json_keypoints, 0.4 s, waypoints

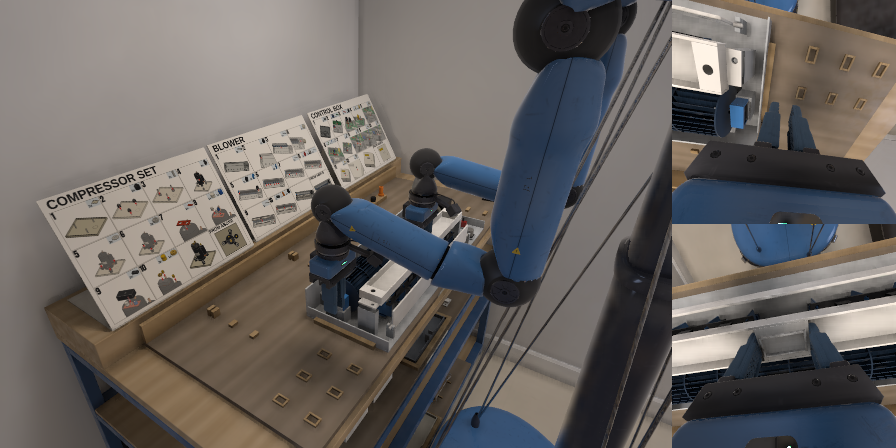R 354 -63 110, 0 0 -100, 0 100 0, 63. L 394 268 125, 0 0 -100, -1 100 0, 16. Base. Camera -6 827 666, 51 -73 -46, -83 -56 -2
{"right": {"points": [354.5, -63.2, 230.2, 354.3, -104.4, 110.1, 354.5, -20.9, 110.4]}, "left": {"points": [393.9, 267.8, 244.6, 393.7, 286.3, 124.6, 393.9, 250.0, 124.5]}, "base": [0.0, 0.0, 0.000]}

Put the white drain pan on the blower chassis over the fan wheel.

{"right": {"points": [354.5, -63.3, 226.0, 354.5, -99.6, 105.8, 354.6, -25.9, 106.1]}, "base": [0.0, -0.1, 0.000]}
